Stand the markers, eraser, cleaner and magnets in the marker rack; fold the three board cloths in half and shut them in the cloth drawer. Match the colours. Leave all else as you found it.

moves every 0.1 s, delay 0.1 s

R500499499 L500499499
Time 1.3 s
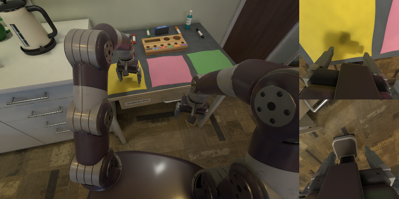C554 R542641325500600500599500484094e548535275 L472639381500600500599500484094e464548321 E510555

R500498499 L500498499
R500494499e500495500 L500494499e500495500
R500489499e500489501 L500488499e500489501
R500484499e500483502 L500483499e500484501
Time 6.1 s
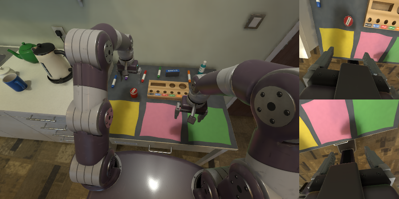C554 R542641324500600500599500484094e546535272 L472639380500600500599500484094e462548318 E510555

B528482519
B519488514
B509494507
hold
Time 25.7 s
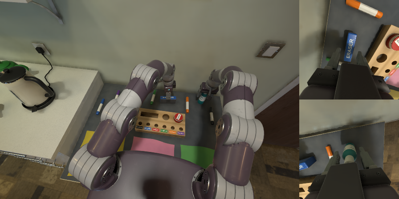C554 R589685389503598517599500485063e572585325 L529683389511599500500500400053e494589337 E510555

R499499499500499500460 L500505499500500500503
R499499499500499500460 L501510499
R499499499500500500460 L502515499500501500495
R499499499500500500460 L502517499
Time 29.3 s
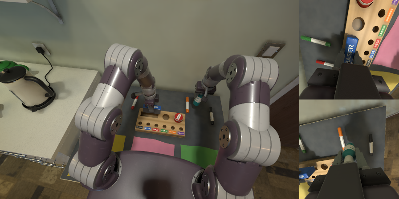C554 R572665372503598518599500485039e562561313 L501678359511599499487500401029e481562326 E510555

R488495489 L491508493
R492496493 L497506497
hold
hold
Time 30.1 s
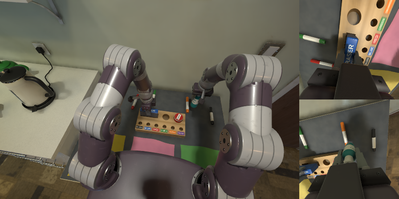C554 R568663368502598517599500485039e559557310 L498681356510599498485499401029e480563326 E510555

hold
hold
L500499499
hold
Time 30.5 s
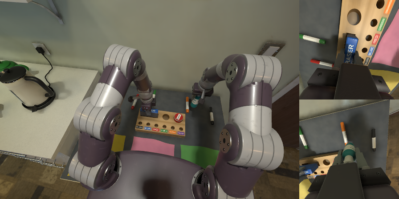C554 R568663368502598517599500485039e559557310 L499681356510599498486499401029e480563326 E510555

hold
L500500500
L499500501
L499502501501500500500
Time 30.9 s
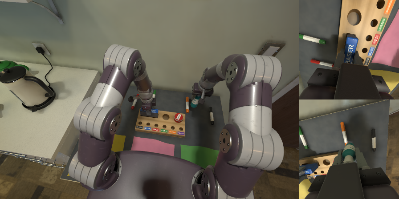C554 R568663369502598517599500485039e559557310 L499681356510599498486499401029e480563326 E510555

L499503501
L500504500
L500505499
L500505499
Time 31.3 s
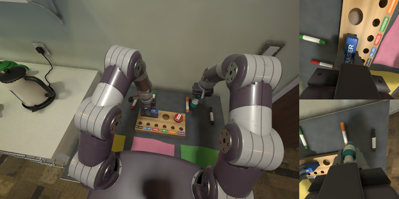C554 R568663368502598517599500485039e559557310 L499683357510599499486500401029e480564327 E510555

L499505499
L499504499
L500504500
L500504500
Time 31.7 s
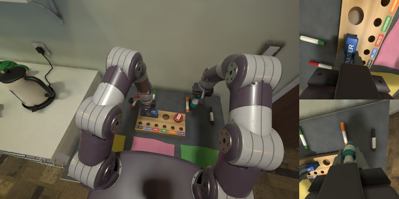C554 R568663368502598517599500485039e559557310 L499686357510599499486500401029e481566328 E510555

L500505499
L500505499
L499505499
L499505499
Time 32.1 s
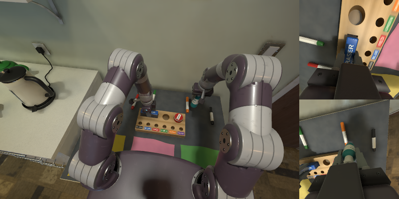C554 R568663368502598517599500485039e559557310 L499688357510599499485500401029e481568329 E510555

L499505499
L500505499
L500504499
L500503499
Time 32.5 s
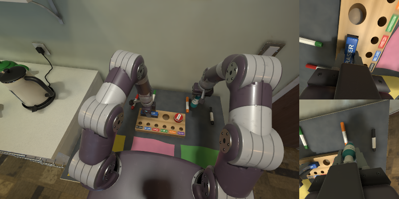C554 R568663368502598517599500485039e559557310 L499691357510599498485500401029e482570330 E510555

L499503500
L499499499
hold
hold
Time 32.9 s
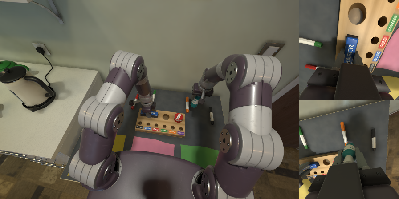C554 R568663369502598517599500485039e559557310 L499691357510599499485500401029e482570331 E510555

hold
L500499499
hold
hold
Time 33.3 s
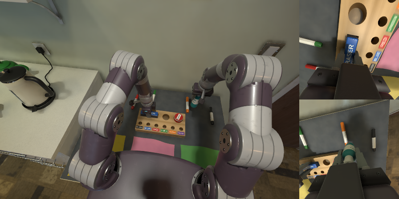C554 R568663369502598517599500485039e559557310 L499691357510599499486500401029e482570331 E510555

hold
L499498499500500500514
L499495499500500500507
L500490500
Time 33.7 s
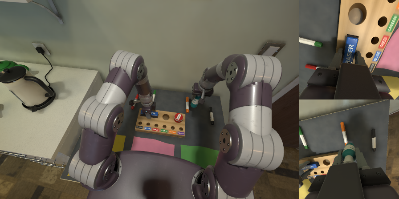C554 R568663368502598517599500485039e559557310 L499691357510599498486500401044e482570330 E510555

L500484500500499500508
R498499498 L500480502500498500500
R494498497 L501481506500494500500
R488498495 L502487511500489500500
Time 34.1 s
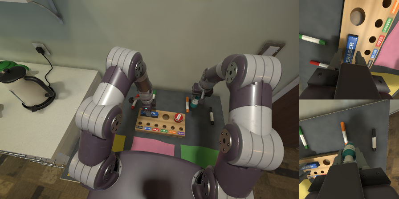C554 R567663368502598517599500485039e559557310 L499684358510599499488500401044e481566328 E510555

R479500492 L503494515500485500500
R472500490 L503499517500484500500
R468499489 L503501518500483500500
R466499487 L503500519500482500500
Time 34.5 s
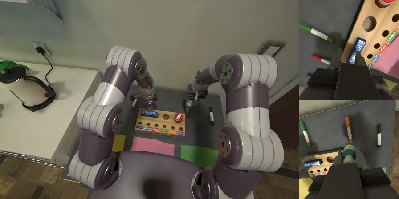C554 R558664365503598518599500485039e555555308 L500682365510599501510500401044e481565329 E510555

R467498487 L503500519500482500500
R467497488 L503500518500483500500
R467498487 L503500518500483500500
R467500486 L503500518500482500504
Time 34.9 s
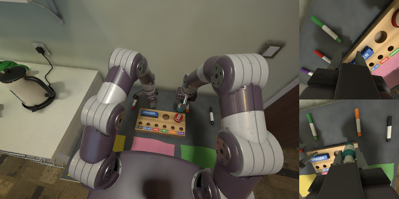C554 R544663360503598518599500485039e547553305 L502682373509600503536499407044e481569332 E510555

R467500486 L504500519500482500500
R468501488 L503500519500483500497
R471504489 L503500519501483500500
R476507491 L503500518501482501500
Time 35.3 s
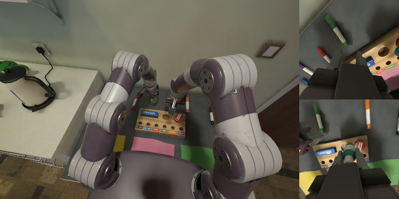C554 R531664355503598518599500485039e540552303 L503683382508600504559499419045e482573335 E510555

R484510493 L504500517500482501500
R491512495 L505501518500483500500
R496514497 L505502519501483500500
R498513498 L504504520501483500500
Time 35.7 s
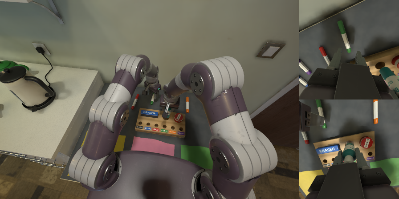C554 R524669353503598517599500485039e535555304 L505683390506600506578499438045e483579337 E510555

R499509498 L505508522501482500504
R500504499 L505511523501482500500
L505513523500483500497
L505513521501485500500
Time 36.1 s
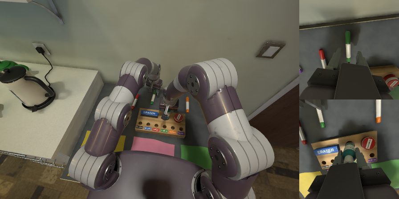C554 R524673352502598517599500485039e534558306 L507687400503600507592500460049e485589341 E510555

R500499499 L504513516501489500500
L502511509501493499500
L501508504501496499500
L501504501
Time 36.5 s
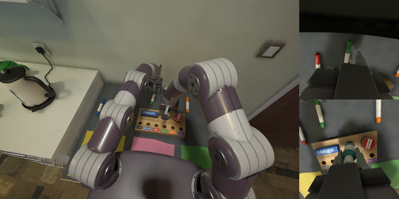C554 R524673352502598517599500485039e534558306 L508693406503600508597499475046e485602344 E510555

hold
L500500499
hold
hold
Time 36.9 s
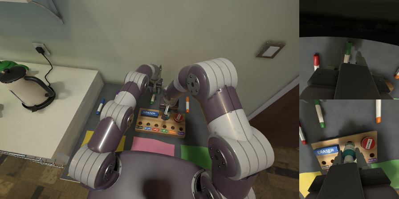C554 R524673352502598517599500485039e534558306 L508694406503600508597499475046e485603344 E510555

hold
R500500500
R501502500
R501504500500499500500
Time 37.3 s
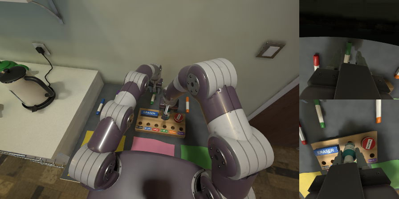C554 R524673353502598517599500485039e534558306 L508694406503600508597499475046e485603344 E510555

R501505499
R501505499
R500504499
R500504499
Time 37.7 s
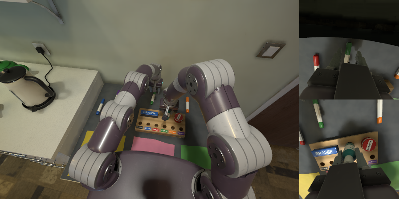C554 R525676353502599517599500486039e534560307 L508694406503600508597499475046e485603344 E510555

R500504499
R500504499
R500504499
R500505499
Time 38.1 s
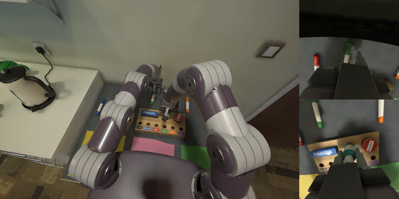C554 R525678353502598517599500486039e534561308 L508694406503600508597499475046e485603344 E510555

R500505499
R500505498
R500504498
R500504499
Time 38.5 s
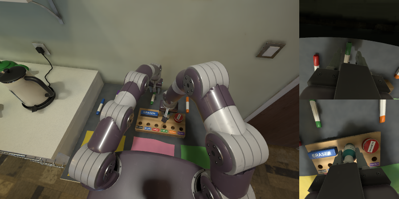C554 R525681353502598517599500486039e534563309 L508694406503600508597499475046e485603344 E510555

R500505499
R500505499
R500504499
R500499499
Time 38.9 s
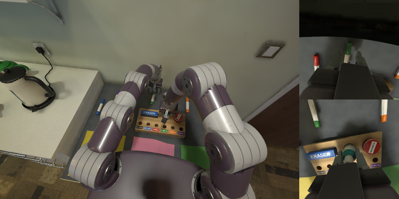C554 R525683353502598517599500486039e533565311 L508694406503600508597499475046e485603344 E510555

hold
hold
hold
hold
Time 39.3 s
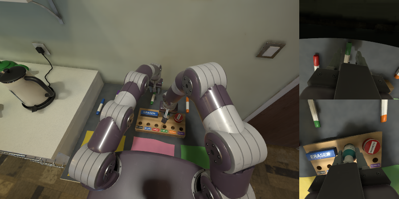C554 R525683353502599517599500486039e533565310 L508694406503600508597499475046e485604344 E510555

hold
L500500499
R500499499500500499515 L499501499500500500497
R500496499500500499508 L499503499500500500507
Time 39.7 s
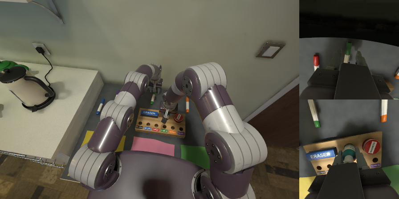C554 R525683353502598517599500486039e533565310 L508694406503600508597499475046e485604344 E510555

R500492499500500500520 L500505499500499500507
R500483499 L500507499
R501473500 L500507499
R501466500 L500507499
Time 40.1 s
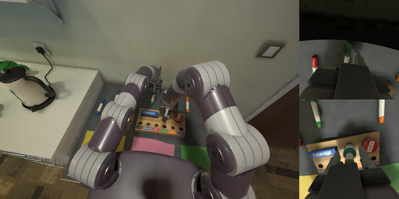C554 R525677353503598517599500486060e534562309 L508697406503600508597499476041e485606344 E510555

R502464502 L500506499501499500497
R509471505 L499505498
R518481510498501500495 L499503498
R529492517497501500500
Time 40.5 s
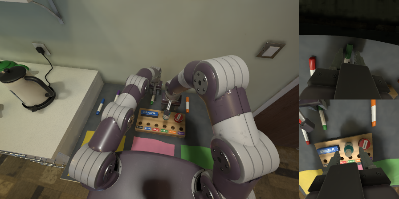C554 R528664355503598517599500486060e537554303 L508700406503600508597499477038e486609345 E510555

R536501521497500500496
R538505524498500500500
R538506524498500500500
R535510525497500500500
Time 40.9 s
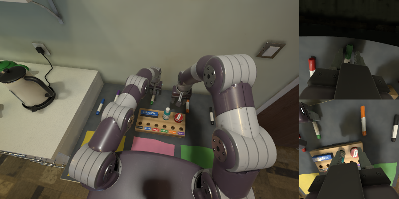C554 R542665364502599513599500485052e544556308 L508700406503600509597499477038e485609344 E510555

R531517525497500500497
R527524526497500500500
R524529527497501500500
R522532527497500500500
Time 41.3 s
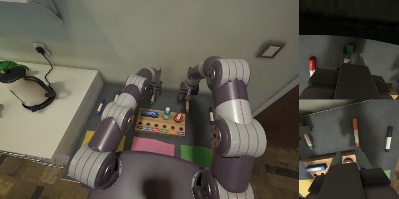C554 R555673376501600507599500486049e552567318 L508700406503600509597499477038e485609344 E510555

R522532527497500500497
R520531524498500500507
R517529520498500500500
R512526513
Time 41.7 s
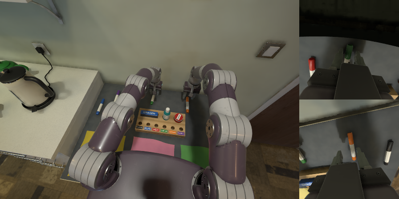C554 R563687386500600501599500486046e557586328 L508700406503600509597500477038e485608344 E510555

R506522507
R502515502501500499500
R501508500
hold
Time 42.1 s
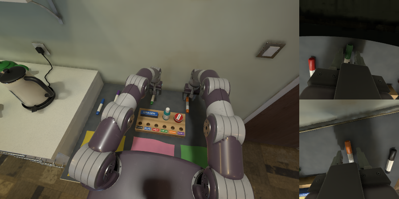C554 R566695390500600500599500486046e559598332 L508700406503600509597500477038e485608344 E510555

hold
R499499499
hold
hold
